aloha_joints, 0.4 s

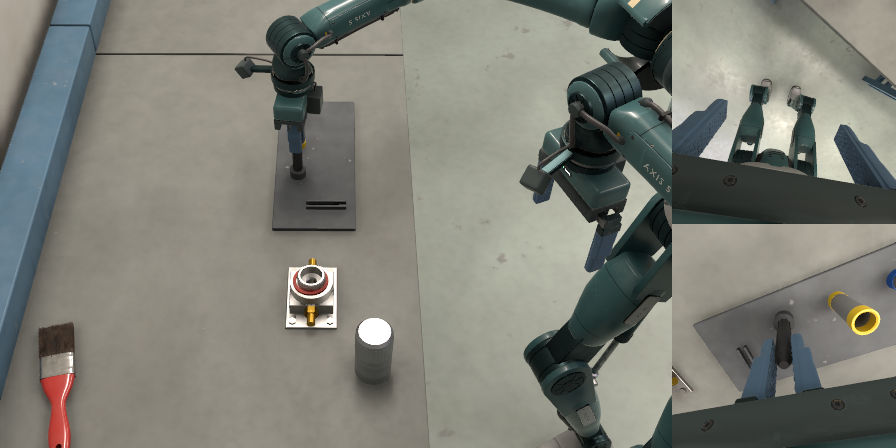R joints 92 55 -104 62 -83 80 -142, 539 -452 90, -1 1 -100, -52 -86 0, 16. L joints 118 25 -88 103 118 -97 81, 368 49 323, 0 0 -100, 0 -100 0, 110. Torso joints 432. Camera 923 644 1191, -25 -61 -75, -92 38 0
[2.057, 0.428, -1.528, 1.806, 2.061, -1.697, 1.421, 1.00, 1.607, 0.951, -1.816, 1.090, -1.444, 1.400, -2.476, 0.15, 0.432]

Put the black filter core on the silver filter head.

[2.056, 0.429, -1.528, 1.806, 2.061, -1.697, 1.420, 1.00, 1.667, 0.949, -1.798, 1.109, -1.447, 1.473, -2.453, 0.11, 0.432]
